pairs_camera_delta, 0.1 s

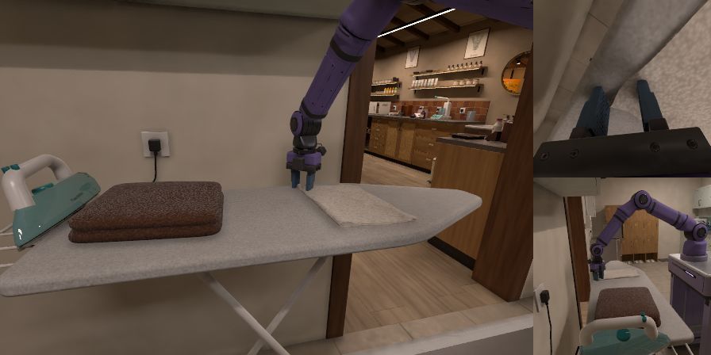R 113 22 827, -1 96 28, 85 15 -51, 37. Camera 1144, 1 -96 -28

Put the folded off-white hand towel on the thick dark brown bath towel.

position x=+5 y=+5 z=-3 rotation rx=-0.2 ry=+0.0 rz=+0.0 grip=-12
